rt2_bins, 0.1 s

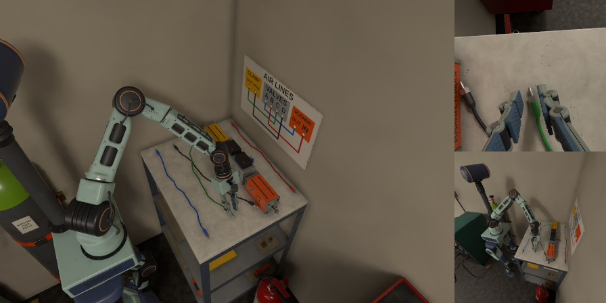R 506 -51 916, 6 -29 -95, -97 -22 1, 24. Base. Camera 132 -599 1947, 37 59 -72, 86 -51 2

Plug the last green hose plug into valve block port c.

0 128 130 121 128 128 128 210 128 128 128
